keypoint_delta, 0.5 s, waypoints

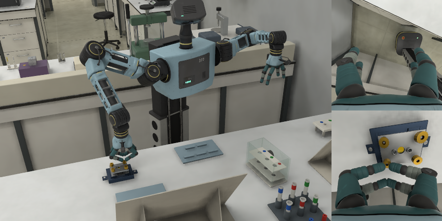R -220 939 1275, -1 100 3, -99 0 -17, 5, tips 19 -10 109, 19 11 109, -19 5 107, -19 -5 107. L 536 777 1733, 0 100 0, -81 0 -59, 112, tips 19 66 131, 19 -66 131, -19 -66 131, -19 66 131. Base. Camera 988, -2 48 88, 100 4 0

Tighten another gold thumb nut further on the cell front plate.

R507500499497500491507500510t500511492i500485487m500488490r500512490 L500500500 B500500500
